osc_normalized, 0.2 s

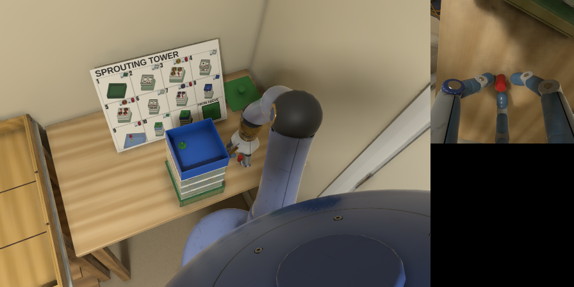R 385 -138 27, 0 0 -100, 99 -15 0, 30, tips 0 -23 147, 20 11 147, -20 11 147. Base. Camera -35 242 1047, 42 -27 -86, -41 -91 9

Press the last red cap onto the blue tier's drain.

[-0.001, 0.001, -0.002, 0.000, 0.000, 0.000, 0.58, 0.000, 0.000, 0.000, 0.000, 0.000, 0.000, 0.000, 0.000, 0.000, 0.000, 0.000, 0.000]
